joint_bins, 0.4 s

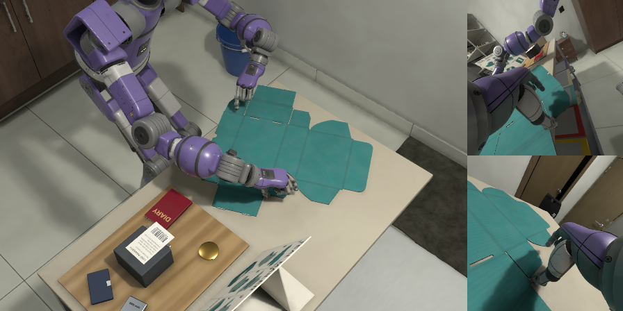R joints 78 16 -18 55 59 -58 -45, 711 -142 826, 20 19 -96, 71 65 28, 49, tips 16 3 124, 15 91 126, 6 44 74, -10 40 66. L joints 36 38 -14 121 80 -75 -46, 387 101 826, 4 -27 -96, -17 95 -27, 49, tips 15 -3 125, 15 -91 125, 6 -43 74, -10 -40 66. Torso joints 384. Base. Camera 1220 -1008 2246, -39 49 -78, 80 60 -3

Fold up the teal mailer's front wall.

110 138 131 160 127 121 140 132 127 127 129 128 128 128 128 128 128 128 128 128 145 130 131 96 145 120 107 129 128 128 128 128 128 128 128 128 128 128 128 128 128 128 128 128
